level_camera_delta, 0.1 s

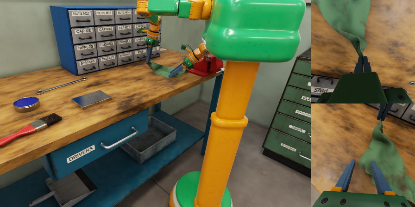R 107 388 1081, -70 69 18, 22 -2 97, 45. L -33 336 1161, -17 98 6, -37 -1 -93, 2. Camera 1293, 2 48 88, 100 -4 0

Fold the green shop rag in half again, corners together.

R499505500 L500500500500500500499
